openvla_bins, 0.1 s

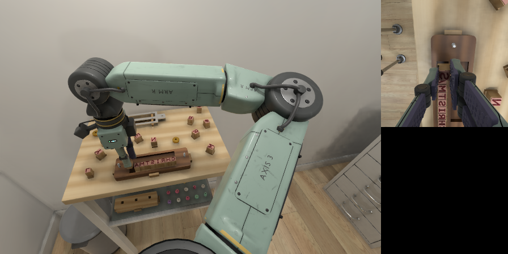R -183 91 494, -1 73 68, -21 -67 71, 15. Base. Camera 476, 0 -73 -68

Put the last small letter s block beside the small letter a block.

129 131 130 128 128 128 26 128 128 128
